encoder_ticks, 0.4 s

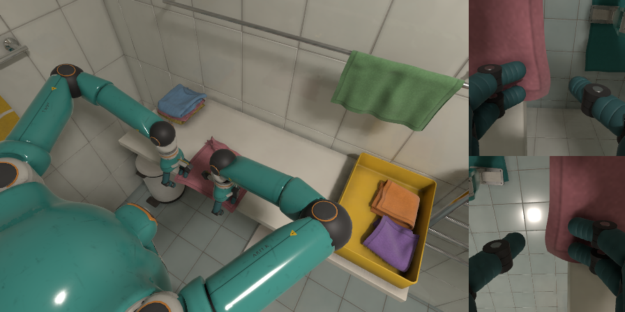R joints 100 49 -89 113 -90 73 -99, 394 -76 877, -2 1 -100, 100 6 -2, 36, tips 0 -27 145, 12 25 146, -12 26 146. L joints 100 58 -93 121 -92 71 -93, 380 125 878, 0 0 -100, -100 -6 0, 36, tips 0 27 146, 12 -25 147, -12 -26 147. Torso joints 463. Base. Camera 94 -349 1667, 48 37 -79, 58 -81 -2
3181,2606,1031,3336,1024,2876,925,36,0,-27,145,12,25,146,-12,26,146,3187,2703,994,3422,1001,2854,994,36,0,27,146,12,-25,147,-12,-26,147,463,0,0,2048

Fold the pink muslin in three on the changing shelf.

3187,2616,981,3469,794,2851,1111,37,0,-27,145,12,26,146,-12,27,147,3180,2695,959,3541,763,2867,1187,37,0,27,146,12,-27,147,-12,-28,147,464,0,0,2048
